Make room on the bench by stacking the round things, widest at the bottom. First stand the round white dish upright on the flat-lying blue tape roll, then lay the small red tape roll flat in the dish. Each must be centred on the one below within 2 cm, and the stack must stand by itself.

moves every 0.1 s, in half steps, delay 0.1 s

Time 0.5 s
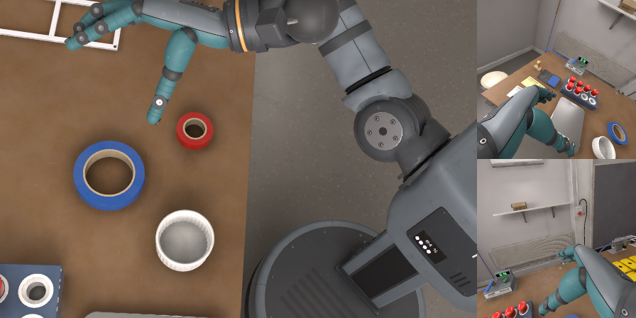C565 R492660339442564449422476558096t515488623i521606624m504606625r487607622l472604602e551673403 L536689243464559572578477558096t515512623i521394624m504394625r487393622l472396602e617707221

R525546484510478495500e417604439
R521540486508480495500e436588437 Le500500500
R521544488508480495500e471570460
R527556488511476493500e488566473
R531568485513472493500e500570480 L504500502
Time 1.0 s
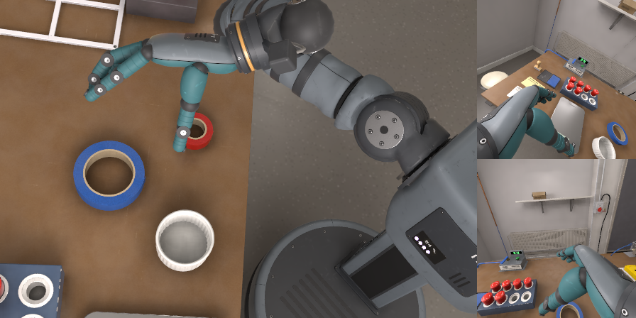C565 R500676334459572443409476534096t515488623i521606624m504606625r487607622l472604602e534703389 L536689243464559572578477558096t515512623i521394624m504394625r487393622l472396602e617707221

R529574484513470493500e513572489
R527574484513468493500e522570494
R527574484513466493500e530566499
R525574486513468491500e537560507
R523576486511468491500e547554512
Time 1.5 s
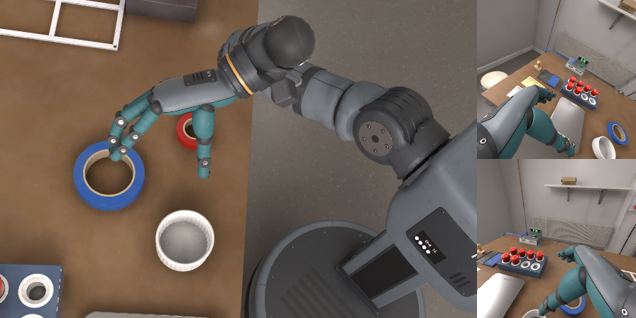C565 R507697330482581444402480502096t515488623i521606624m504606625r487607622l472604602e540722388 L536690243464559572578477558096t515512623i521394624m504394625r487393622l472396602e617707221

R521576486511468493500e554548518
R519578488513468493500e552542516
R517578489513468493500e545540504
R515578489511468493500
R515574489511470493500
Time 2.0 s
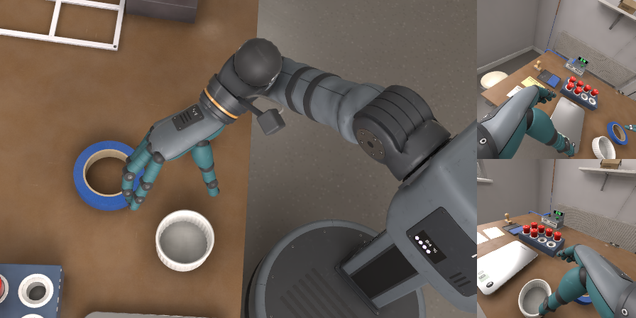C565 R513719327505587452405489470096t515488623i521606624m504606625r487607622l472604602e554735390 L536690243464559572578477558096t515512623i521394624m504394625r487393622l472396602e617707221

R513558491510476495500
R509538493506484497500
R506518497504492500500
hold
hold
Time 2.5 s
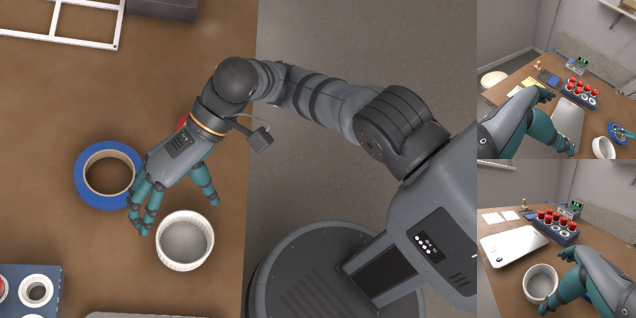C565 R515729325514590458410493457096t515488623i521606624m504606625r487607622l472604602e559738389 L536690243464559572578477558096t515512623i521394624m504394625r487393622l472396602e617707221

hold
hold
R504498500
R504496500
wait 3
R507512493
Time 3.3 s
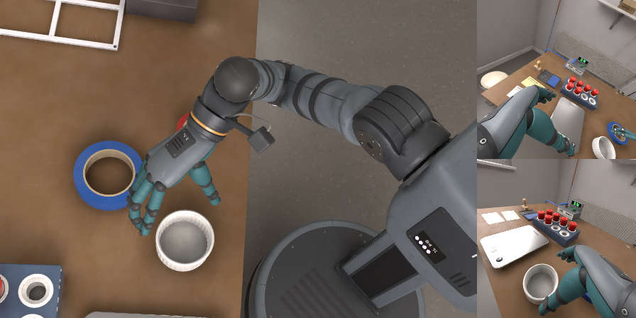C565 R515729325514590458410494457096t515488623i521606624m504606625r487607622l472604602e558738389 L536690243464559572578477558096t515512623i521394624m504394625r487393622l472396602e617707221

R511528485
R512544481
R514552477t500502501i500498501m500497500r500497500l500498501
R514544481500502500500t500508501i500492501m500492500r500492500l500494503
R511530487t500511501i500489501m500488500r500488500l500492504
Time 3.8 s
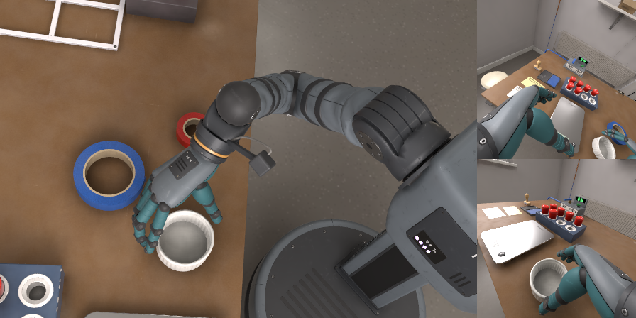C565 R517739320514590458410494457096t515489624i521604625m504604625r488605622l472603603e565743388 L536690243464559572578477558096t515512623i521394624m504394625r487393622l472396602e617707221

R505516492500500500500t500512500i500488500m500488500r500488500
R504506496t500509500i500501500m500488500r500488500l501495502
Rt500504501i500498501m500500501r500496500l501495502
Rt500510501i500493501m500499500
Rt500517501i500488501m500496500l500498501 L502500500
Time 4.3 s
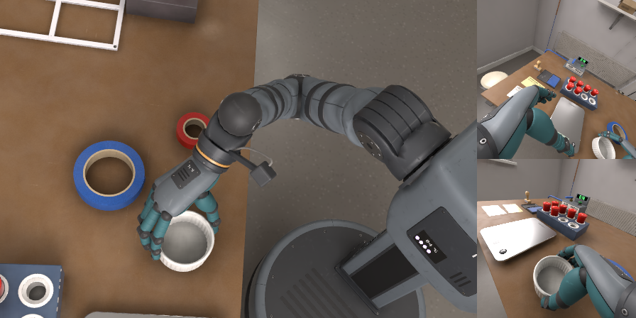C565 R518742319514590458410494458084t515497624i521597625m504595626r488589622l473593608e568744387 L536689243464559572578477558096t515512623i521394624m504394625r487393622l472396602e617707221

Rt500520501m500495499
R502498502t500520501i500488501m500494500r500499500l500499501
R498486502500506500500
R492470505500512500500
R483450513500520502500
R472438526500528502500
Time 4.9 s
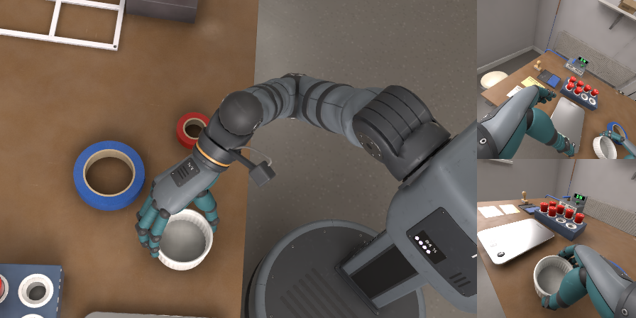C565 R517739319512590457408494462081t514499624i521596625m504595625r488589622l473589609e565743387 L536690243464559572578477558096t515512623i521394624m504394625r487393622l472396602e617707221

R457452542498532500500
R444474555500534500500
R435488564500536500500
R432496568500536500500t502519501i499488501
R435502566500534500500
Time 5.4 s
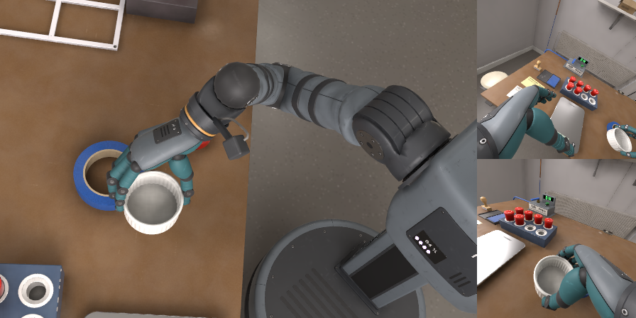C565 R501729334497589455400494495081t514499624i521596625m504595625r488589622l473589609e558738389 L536690243464559572578477558096t515512623i521394624m504394625r487393622l472396602e617707221

R441506559502532502500
R456506544502524502500
R472506526500516502500
R489502513
R500500504
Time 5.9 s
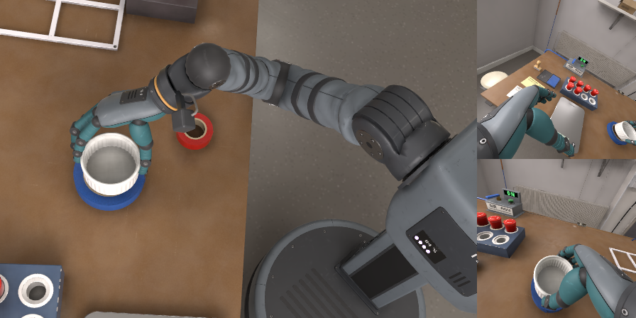C565 R488731346487589457402494517081t515499624i521596625m504595625r487589622l473589609e557738389 L536690243464559572578477558096t515512623i521394624m504394625r487393622l472396602e617707221

hold
hold
R504506500
R504514498
R504516498
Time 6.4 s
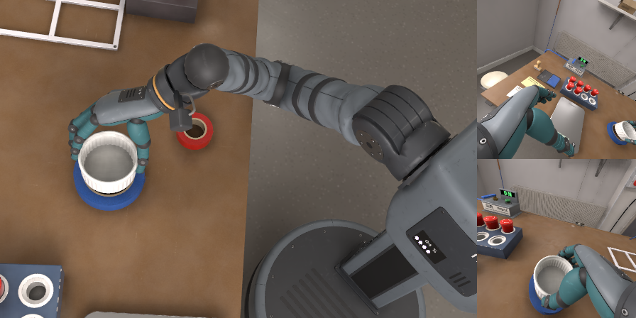C565 R488732347487589457402494518081t515499624i521596625m504595625r487589622l473589609e558738389 L536690243464559572578477558096t515512623i521394624m504394625r487393622l472396602e617707221

R502516500t502515501i500491501m500495500
R502512500t501505501i500497501m500498500l500501500
Rt500499500i500501500m500501500r500501500
Rt499499500i500501500r500502500
Rt499498500i500501500m500502500r500503500l500502499
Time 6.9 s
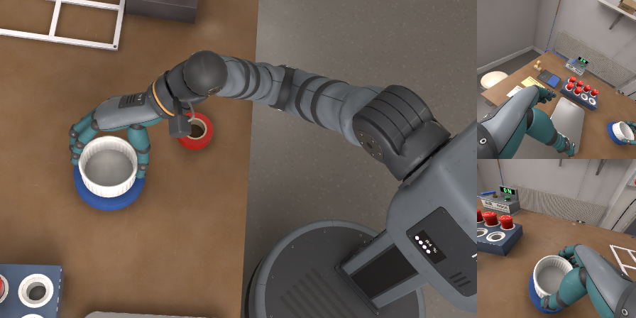C565 R488736346487589457402494517085t516497624i521598625m504596625r487590622l473590609e561740388 L536690243464559572578477558096t515512623i521394624m504394625r487393622l472396602e617707221

Rt499498500i500502500m500502500r500503500l500503499
Rt500494500i500505500m500506500r500507500l500507497
Rt500491499i500505500m500509500r500511500l499512494
R504486506t500494499i500504499l499510495
R505470514r500508500l499507497
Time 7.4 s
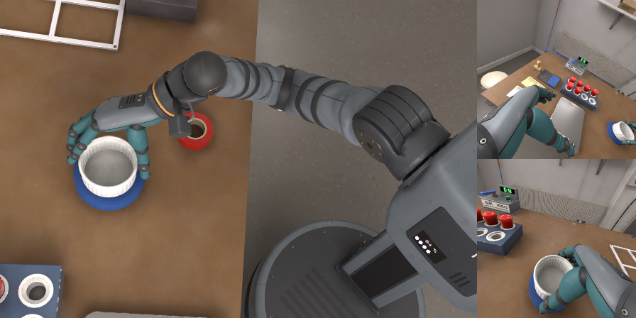C565 R488736346487589457402494517096t515489623i521605624m504604625r487601622l473598606e561740388 L536690243464559572578477558096t515512623i521394624m504394625r487393622l472396602e617707221

R508452523r500505500l499505497
R511440531
R513448529
R514464521l501500500
R511480511l501500500
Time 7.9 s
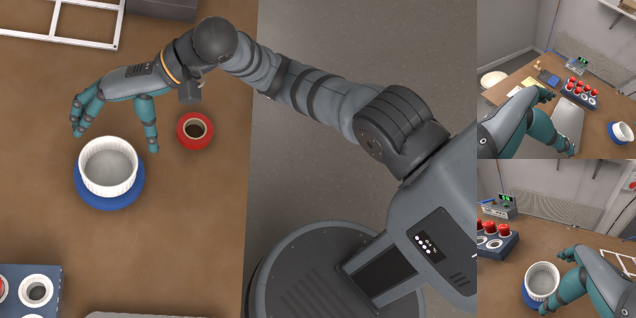C565 R490723353487589457402494518096t515488623i521602625m504606625r487607622l472604602e556735391 L536690243464559572578477558096t515512623i521394624m504394625r487393622l472396602e617707221

Rl500499501
Rl499500500
hold
hold
Rm500495500r500499500l500502499
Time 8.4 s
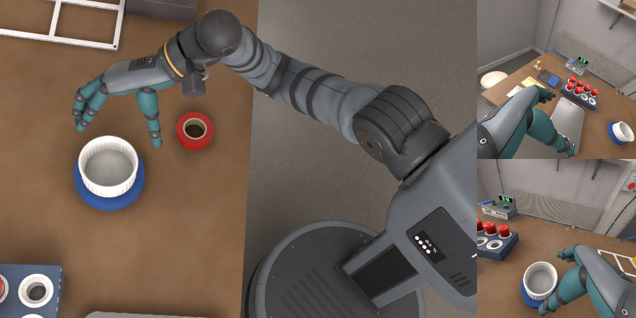C565 R491722354487589457402494517096t515488623i521602625m504606625r487607622l472602604e555734391 L536690243464559572578477558096t515512623i521394624m504394625r487393622l472396602e617707221

Ri498504499m500471496r500481501l500499501
Ri496503498m501447477r501451489l503468505
Ri495502499m502449460r502438460l507441488
Rm503471456r502459449l506444460
Rm502490473r501484463l502472454
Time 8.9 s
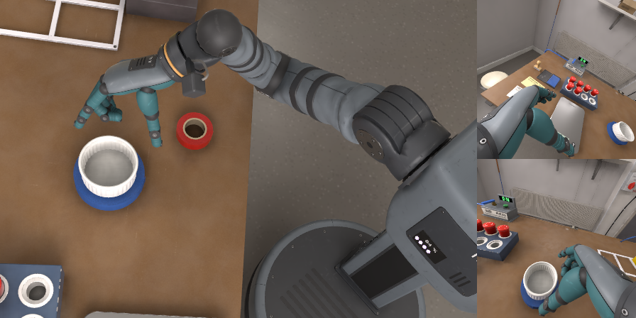C565 R491722354487589457402494518074t515488623i516606624m505548593r489545595l478553600e555734391 L536690243464559572578477558096t515512623i521394624m504394625r487393622l472396602e617707221

hold
Rm500499497r501500497l501503492
R504500502t500502501i500498501r501501495l500501497
R515500509502498502500t500507501i499493501l500500498
R529502516504496504500t500512501i499489501r500500497
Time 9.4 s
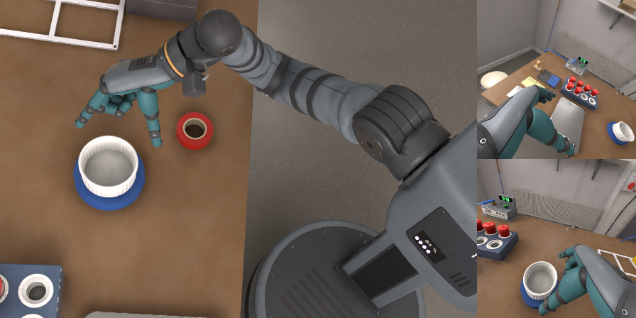C565 R492722355487590458402493517068t515490623i515602625m506543575r490540567l478539560e556735391 L536690243464559572578477558096t515512623i521394624m504394625r487393622l472396602e617707221

R546508526505492508500t500514501i500488501e549520512
R561514537507488511500i500487500e573528514
R570522540509488513500i500488500e580538497
R568530538509488513500t500503498i500489500
R563538537509486513500t500508499i500488500
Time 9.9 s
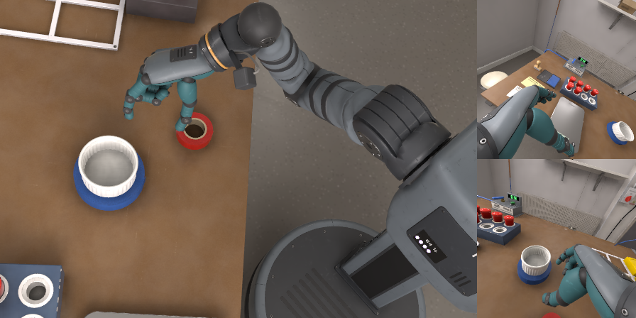C565 R506726363481591462402483508044t515504625i515583625m506543575r490540566l479539560e570741392 L536690243464559572578477558096t515512623i521394624m504394625r487393622l472396602e617707221

R559544533507486511500t500511500i500488500
R546538526507490509500t500512500i500489500
R532526517505494508500t500510500i500494500
R517514509502496504500t500510500i500496500
Rt500499500
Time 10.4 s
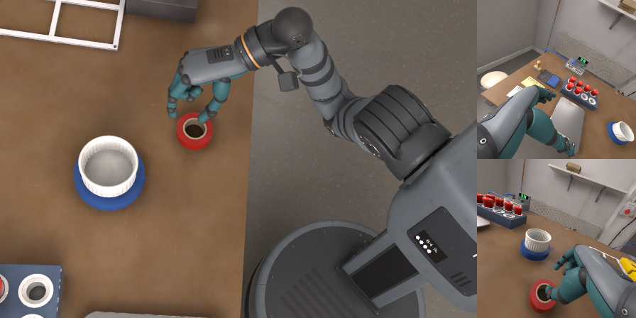C565 R518736370476591466404473497020t515521624i515568626m506543574r490540566l479539560e592751382 L536690243464559572578477558096t515512623i521394624m504394625r487393622l472396602e617707221

Rt501504499i501492498m500500499r500500499l500500499
Rt500503500i500499500m500501500l501500500
R502500500t500505500
R500512498t500503501m500500501
R495524492500500498500t500505499i500495499m500500499l500500499
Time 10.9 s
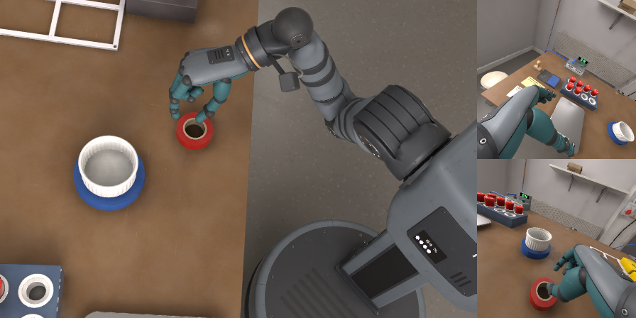C565 R517736370476591466404474497015t515525624i515566626m506544574r490540566l479539560e592751382 L536690243464559572578477558096t515512623i521394624m504394625r487393622l472396602e617707221

R495530490t500501500i500501500m500499500l499500500
R497530492
R497526494m500500501r500500501
R500522496t500501500i500498500l501500500
R502514498t500505500i500495500
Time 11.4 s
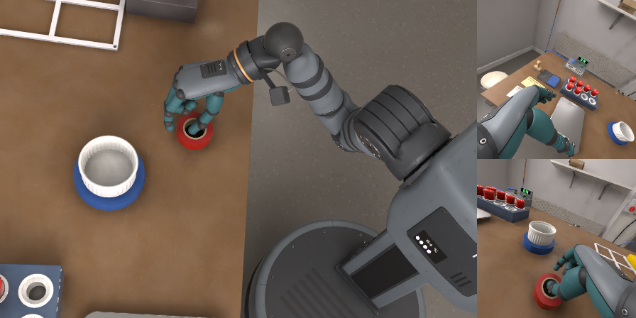C565 R516744368477591466403475497013t515527624i515567626m506543575r490540566l478539560e595753377 L536690243464559572578477558096t515512623i521394624m504394625r487393622l472396602e617707221

R502506500i500495500
Rt500505500i500495500
R502500502t500504500i501494500
Rt500504500i501494500
R502500500t500504500
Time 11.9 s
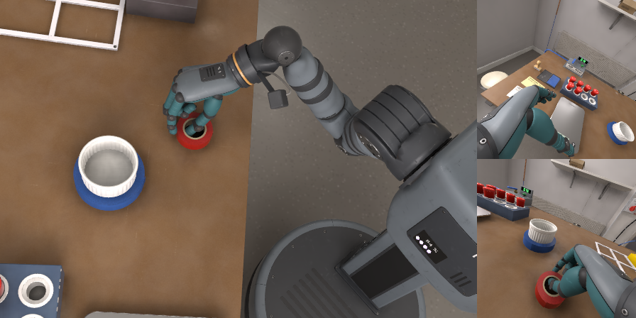C565 R516746368477591466403475497003t515533624i516559626m506543575r490540566l479539559e596754375 L536690243464559572578477558096t515512623i521394624m504394625r487393622l472396602e617707221

Rt500505499i501494498m500500499r500500499
Rt501511496i502488495m500500497r500500497l500500498
R502498500t502517493i503482492
R500488500i502483493m500500497r500500497l501500497
R498472498500502502500t501517494m500500497r500500497
R494448497i503484494m500500497r500500497l501501497
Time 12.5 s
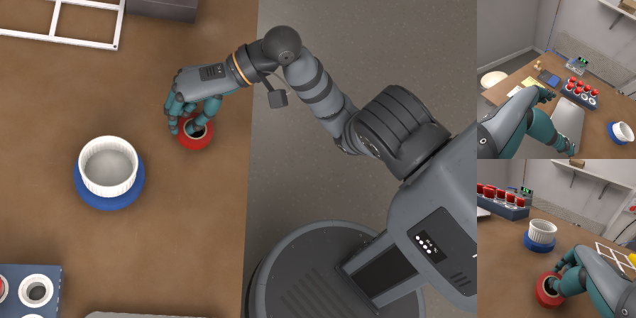C565 R516745368477591466403475497001t516534624i516557625m506544572r490540563l479539557e596753376 L536690243464559572578477558096t515512623i521394624m504394625r487393622l472396602e617707221

R488428495498504504500m500500497r500500497
R479420490498506504500
R472420480498506504500m500500497r500500497l500500498
R459438467498506504500
R444458459499506506500t502517494m500500497r499501498l500500498
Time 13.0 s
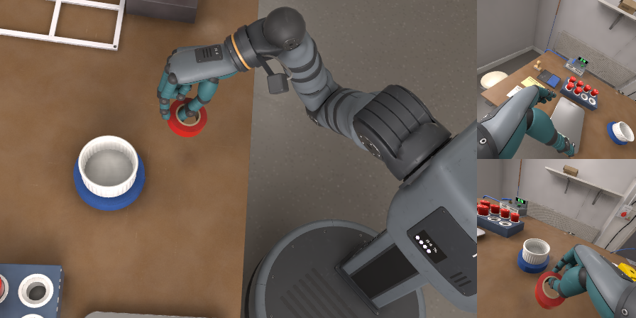C565 R510727366473590466404472501001t515534624i516556625m507544567r491540559l479540554e580747387 L536690243464559572578477558096t515512623i521394624m504394625r487393622l472396602e617707221

R431478450499506506500
R427492444499506506500m500501497l500501499
R431504448501506506500r500501499
R438508453500506504500
R453508464498504504500
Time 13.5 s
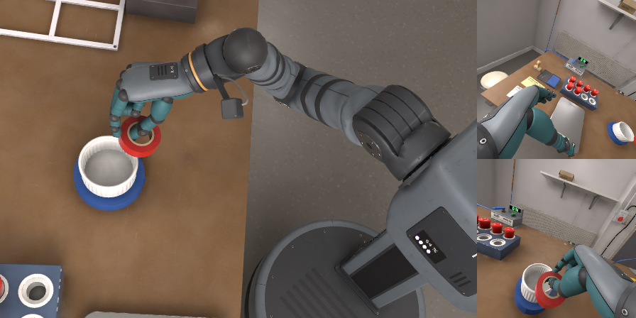C565 R489722351467589468406468507001t515534624i516556625m507545563r490541557l479541552e561739390 L536690243464559572578477558096t515512623i521394624m504394625r487393622l472396602e617707221

R472508476498502504500r500502499l500501499
R487506489
hold
hold
hold
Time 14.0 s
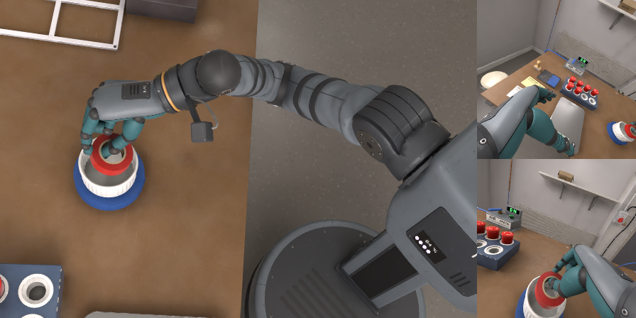C565 R483723347465588468406466509001t515534624i516556625m507545563r490543556l478542551e559738389 L536690243464559572578477558096t515512623i521394624m504394625r487393622l472396602e617707221

R504510498500502502500
R504522498502502502500t503518494
R504532498502502502500
R504536500
R504532500
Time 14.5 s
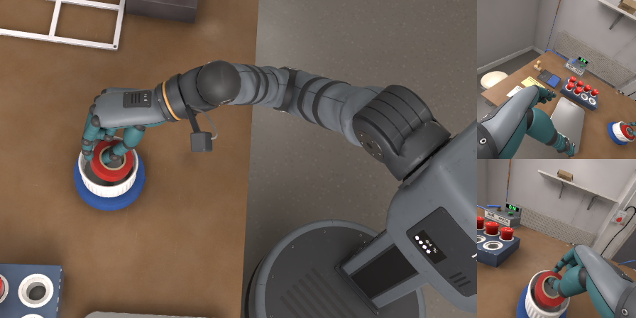C565 R483729346464588469407465510001t516534624i516557625m507545563r490543556l478542551e562741388 L536690243464559572578477558096t515512623i521394624m504394625r487393622l472396602e617707221

R504526500
R504520500
R502516500t502513496i502488496
R504508502t501505499i501496499
R508500501t500499500i500501500
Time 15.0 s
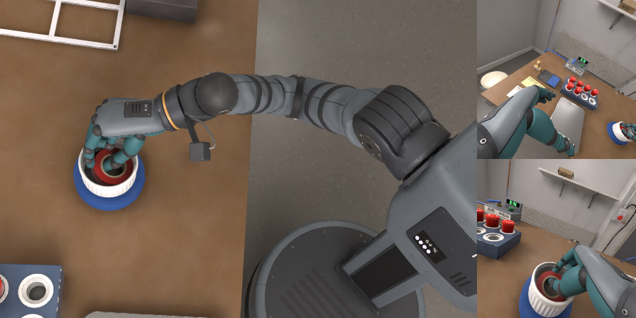C565 R484736346463588469407465510002t516534624i517557626m507545563r490543556l478542551e568745387 L536690243464559572578477558096t515512623i521394624m504394625r487393622l472396602e617707221

Rt500499500
Rt500498500i500501500
Rt500498500i500502500
Rt500495500i499505500m500500502r500499501l500499501
Rt500497500i499505499r500497503
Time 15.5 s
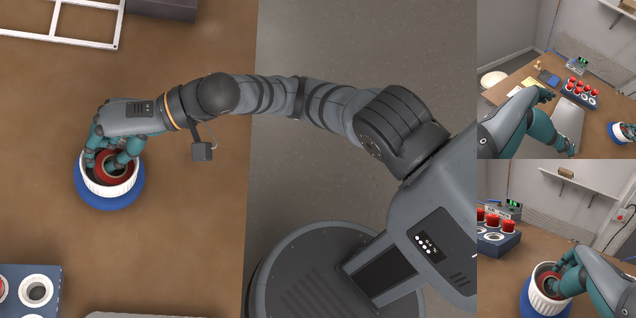C565 R484736346464588469407465510006t516531624i517560626m507545563r490543556l478542551e569745387 L536690243464559572578477558096t515512623i521394624m504394625r487393622l472396602e617707221

R504488500m500499507r500498506l500499504
R506476499m500499504r500499504
R506458501t499500500m500499507r500500503l501499506
R508446505m499500505r500500502
R520446520m499500505r500500502l500500503
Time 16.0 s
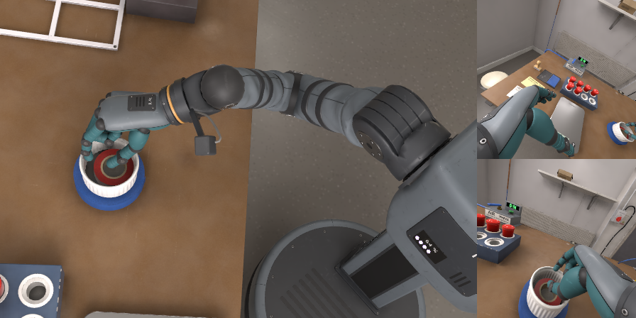C565 R485729346463588469407465510010t515529624i516565625m507543571r490540562l478540557e565743388 L536690243464559572578477558096t515512623i521394624m504394625r487393622l472396602e617707221

R531452537t500497500i499503501r500500502l500500502
R541458553t500491500i499509501m500500501r500500502
R547462560t500486500i499513500r500500502
R540472549t500483500i500516500r500500502
R527482532t500483500i500517500
